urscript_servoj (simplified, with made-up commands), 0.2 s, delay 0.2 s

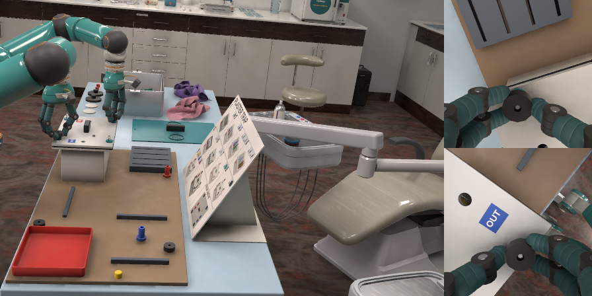R joints 141 38 -83 111 -61 80 61, 333 51 152, 0 0 -100, -78 -62 0, 16, tips 0 -17 145, 12 16 146, -12 17 147. L joints 128 77 -85 107 -69 91 -54, 473 220 152, 0 1 -100, -36 -93 0, 15, tips 0 18 144, 12 -15 146, -12 -13 146. Torso joints 405. Base. Camera 571 -1431 720, 14 92 -37, 99 -11 10
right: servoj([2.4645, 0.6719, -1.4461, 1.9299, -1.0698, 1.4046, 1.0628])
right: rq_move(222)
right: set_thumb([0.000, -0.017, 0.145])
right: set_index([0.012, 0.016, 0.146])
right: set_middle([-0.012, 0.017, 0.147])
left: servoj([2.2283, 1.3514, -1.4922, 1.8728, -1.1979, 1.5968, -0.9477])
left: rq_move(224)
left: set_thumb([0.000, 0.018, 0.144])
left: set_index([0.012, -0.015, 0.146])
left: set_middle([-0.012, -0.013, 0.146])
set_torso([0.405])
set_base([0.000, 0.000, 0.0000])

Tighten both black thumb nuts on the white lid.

right: servoj([2.5988, 0.6817, -1.5976, 1.9336, -0.9737, 1.2844, 1.9054])
right: rq_move(252)
right: set_thumb([0.000, 0.012, 0.129])
right: set_index([0.012, -0.005, 0.137])
right: set_middle([-0.012, -0.008, 0.135])
left: servoj([2.1764, 1.3485, -1.4162, 1.8806, -1.2117, 1.6292, -1.7529])
left: rq_move(254)
left: set_thumb([0.000, -0.009, 0.131])
left: set_index([0.012, 0.007, 0.136])
left: set_middle([-0.012, 0.010, 0.135])
set_base([0.000, 0.000, 0.0001])
